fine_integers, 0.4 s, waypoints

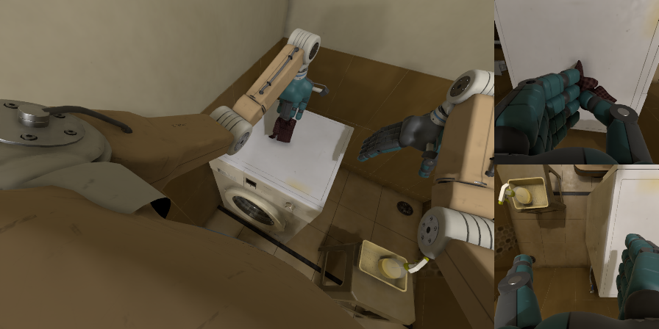R 639 -215 1048, 0 0 -100, 1 100 0, 156, tips 0 -96 181, 43 93 184, 14 93 184, -14 93 184, -43 93 184. L 670 193 1042, 11 1 -99, -99 -4 -11, 0, tips 0 17 180, 43 -5 183, 14 -5 183, -14 -5 183, -43 -5 183. Camera 83 36 1554, 46 28 -84, 52 -85 0
63862,-21457,104763,-142,-31390,45,15640,0,-9586,18061,4273,9289,18366,1424,9289,18366,-1425,9289,18366,-4273,9289,18366,66966,19326,104234,-22115,21162,-1144,0,0,1703,17956,4273,-540,18300,1424,-543,18302,-1424,-547,18304,-4273,-534,18298

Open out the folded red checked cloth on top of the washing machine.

63886,-21445,104917,-130,-31402,46,15640,0,-9581,18064,4273,9284,18368,1424,9284,18368,-1424,9284,18368,-4273,9284,18368,67005,19329,104424,-22104,21151,-1159,0,0,-929,16640,4273,516,17809,1424,515,17809,-1424,510,17811,-4273,520,17807
